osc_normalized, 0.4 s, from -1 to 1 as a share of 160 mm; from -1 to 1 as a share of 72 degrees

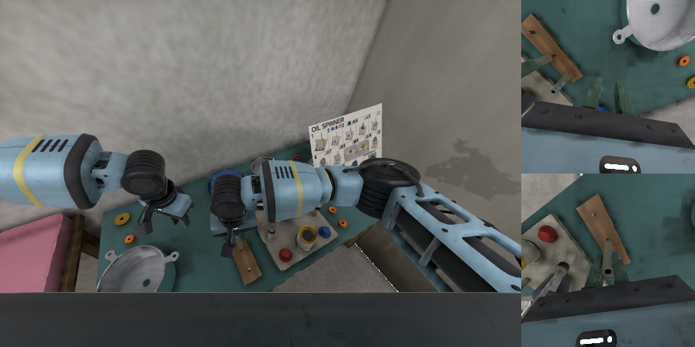R 355 68 125, -1 0 -100, -22 98 0, 17. L 383 230 169, 0 0 -100, 28 96 0, 24. Base. Camera 146 0 633, 67 0 -74, 0 -100 0

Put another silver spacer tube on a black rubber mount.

[0.112, -0.059, 0.515, 0.000, 0.000, 0.000, 1.00, 0.005, -0.009, 0.228, 0.000, 0.000, 0.000, 0.57, 0.000, 0.000, 0.000]
